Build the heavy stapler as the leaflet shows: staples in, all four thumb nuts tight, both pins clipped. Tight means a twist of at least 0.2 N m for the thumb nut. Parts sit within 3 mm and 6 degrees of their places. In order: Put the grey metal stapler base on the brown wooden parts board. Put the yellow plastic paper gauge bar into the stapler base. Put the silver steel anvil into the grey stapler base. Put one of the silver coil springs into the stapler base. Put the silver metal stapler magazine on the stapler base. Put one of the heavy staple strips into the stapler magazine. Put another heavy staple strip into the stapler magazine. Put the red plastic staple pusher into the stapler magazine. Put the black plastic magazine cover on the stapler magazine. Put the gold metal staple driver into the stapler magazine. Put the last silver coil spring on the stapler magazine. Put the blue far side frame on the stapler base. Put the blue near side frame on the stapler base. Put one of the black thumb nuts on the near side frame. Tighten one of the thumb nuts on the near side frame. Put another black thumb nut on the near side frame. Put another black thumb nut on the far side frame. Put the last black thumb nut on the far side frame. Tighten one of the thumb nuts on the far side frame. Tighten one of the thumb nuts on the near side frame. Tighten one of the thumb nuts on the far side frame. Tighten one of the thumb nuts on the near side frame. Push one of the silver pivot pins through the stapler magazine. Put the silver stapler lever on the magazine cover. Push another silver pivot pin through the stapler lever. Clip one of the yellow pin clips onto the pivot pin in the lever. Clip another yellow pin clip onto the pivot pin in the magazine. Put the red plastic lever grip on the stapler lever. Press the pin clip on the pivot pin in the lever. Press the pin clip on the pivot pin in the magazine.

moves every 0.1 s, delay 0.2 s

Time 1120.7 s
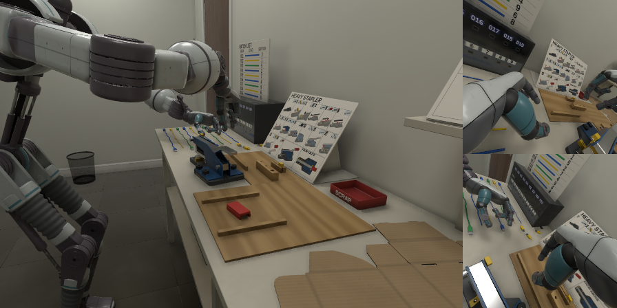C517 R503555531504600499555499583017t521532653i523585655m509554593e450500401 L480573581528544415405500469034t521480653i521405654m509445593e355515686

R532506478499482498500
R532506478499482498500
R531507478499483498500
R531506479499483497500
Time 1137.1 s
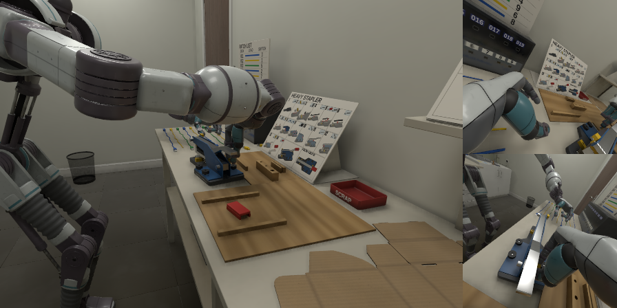C517 R504574490482598498462495592003t521540653i524572655m509556579e445507396 L480573581528544415405500469034t521480653i521405654m509445593e355515686

hold
hold
hold
hold
hold
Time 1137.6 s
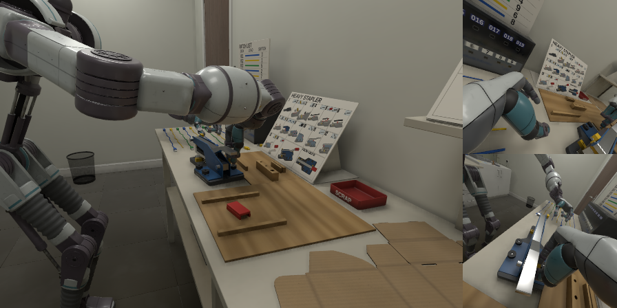C517 R504574490482598498462495592003t521540653i524572655m509556579e445507397 L480573581528544415405500469034t521480653i521405654m509445593e355515686

hold
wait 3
R499501500
hold
R500502500
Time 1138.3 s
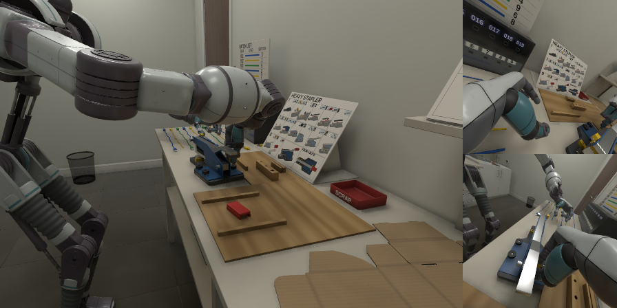C517 R504574490482598498462495592003t521540653i524572655m509556579e445507397 L480573581528544415405500469034t521480653i521405654m509445593e355515686

R500502500
hold
R500502499
R500502499
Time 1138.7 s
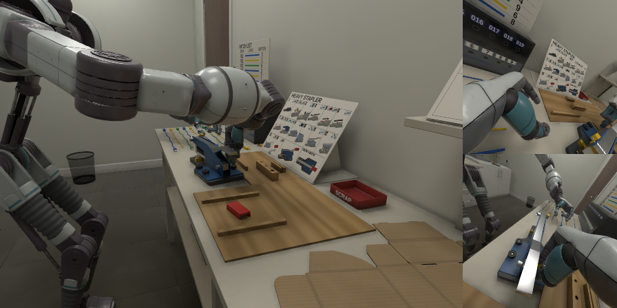C517 R504574490482598498462495592003t521540653i524572655m509556579e445508397 L480573581528544415405500469034t521480653i521405654m509445593e355515686

R500503500
hold
hold
R500502499
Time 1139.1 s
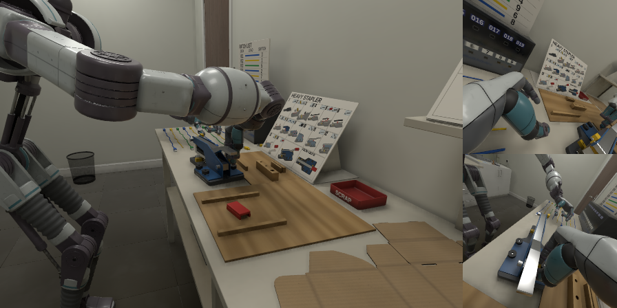C517 R504575490482598498462495592003t521540653i524572655m509556579e445508397 L480573581528544415405500469034t521480653i521405654m509445593e355515686

hold
hold
hold
hold
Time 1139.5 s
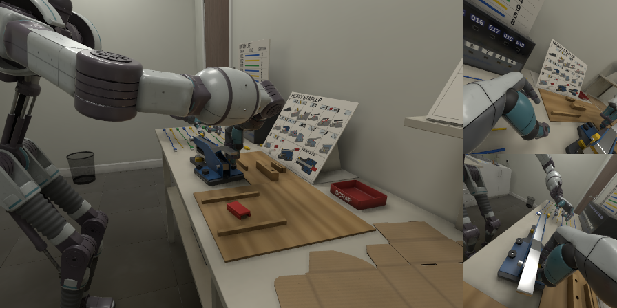C517 R504575490482598498462495592003t521541653i524572655m509556579e445508397 L480573581528544415405500469034t521480653i521405654m509445593e355515686

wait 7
R499503499
hold
hold
R500502500
hold
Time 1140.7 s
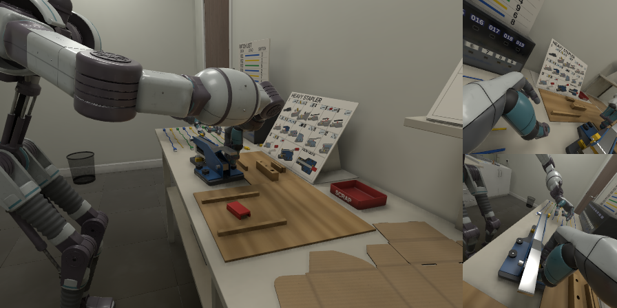C517 R503575490482598498462495592003t521541653i524572655m509556579e445508396 L480573581528544415405500469034t521480653i521405654m509445593e355515686

R500502500
R500502500
hold
R500502500
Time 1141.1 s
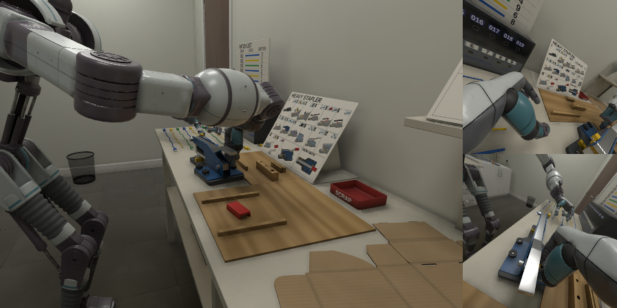C517 R503576490482598498462495592003t521540653i524572655m509556579e445508396 L480573581528544415405500469034t521480653i521405654m509445593e355515686

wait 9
Rt501504499i501496499
Rt500501500i500499500
Rt500499500i500501500
hold
Rt500499500i500501500
Rt500499500i500501500
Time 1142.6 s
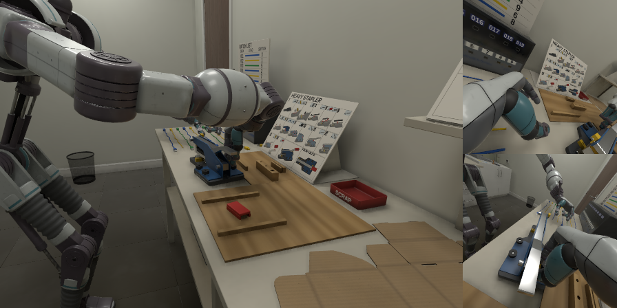C517 R503576490482598498462495592005t521539653i524573655m509556579e445508397 L480573581528544415405500469034t521480653i521405654m509445593e355515686

Rt500495500i499505500
Rt500490500i498512499m500498504
Rt501489500m500499504
Rt501490500i499506499m500499509
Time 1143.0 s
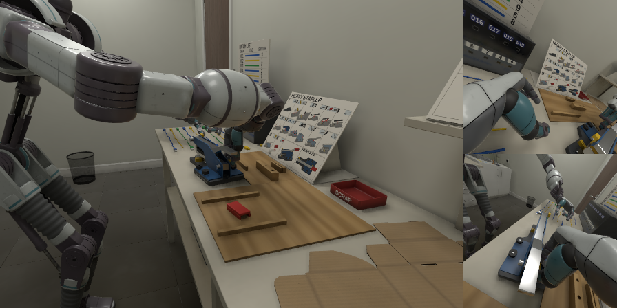C517 R503576490482598498462495592009t521537653i524576655m509556579e445508397 L480573581528544415405500469034t521480653i521405654m509445593e355515686

Rt501496500m500500505
Rt500502500i500498500m500501506
Rt500505501m500502504
Rt500506500m500500503
